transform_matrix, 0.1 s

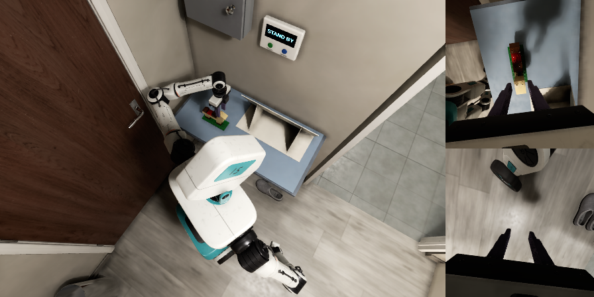R 190 -340 440, 0 0 -100, 87 50 0, 50. L 360 415 1014, 0 0 -100, 93 38 0, 44. Base. Camera -14 -182 2128, 21 34 -92, 82 -57 -2
right matrix: -0.499 0.867 -0.001 0.190 0.867 0.499 -0.001 -0.340 0.000 -0.001 -1.000 0.440; gripper: 0.050
left matrix: -0.377 0.926 0.001 0.360 0.926 0.377 -0.004 0.415 -0.004 -0.001 -1.000 1.014; gripper: 0.044
base: 0.000 0.000 0.000

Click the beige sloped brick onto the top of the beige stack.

left matrix: -0.378 0.926 -0.001 0.359 0.926 0.378 -0.004 0.415 -0.004 -0.003 -1.000 1.023
